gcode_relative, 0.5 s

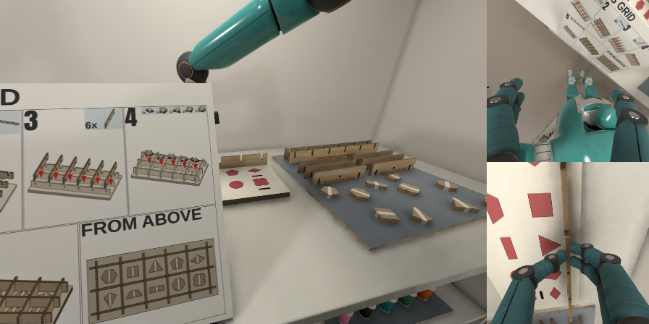R 579 -332 60, 3 -10 -99, 83 -55 9, 0, tips 0 -9 144, 12 8 146, -12 8 146. L 338 154 454, 0 0 -100, 0 -100 0, 126, tips 0 75 145, 12 -74 147, -12 -74 147. Base. Head -46 25. Camera 171 -66 267, 63 -65 -42, -72 -70 0

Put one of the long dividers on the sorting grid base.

T1 G91 G1 X0.7 Y0.0 Z6.5
